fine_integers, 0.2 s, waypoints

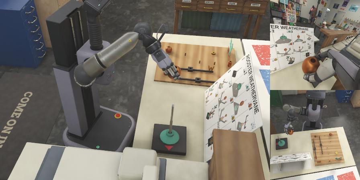R 528 -213 1062, 34 33 -88, 68 -73 -1, 53, tips 13 8 105, 19 77 108, 5 70 105, -8 36 47. Base. Camera 758 -1106 1799, -30 67 -67, 92 40 -1
52784,-21277,106199,-26805,-10490,-6652,5292,1300,815,10462,1926,7715,10758,495,7018,10523,-823,3566,4666,0,0,0

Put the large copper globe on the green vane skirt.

56261,-31761,106199,-27869,-8569,-6954,3838,1289,1854,10382,1946,7882,10629,501,6024,10328,-818,3492,4712,99,-22,5
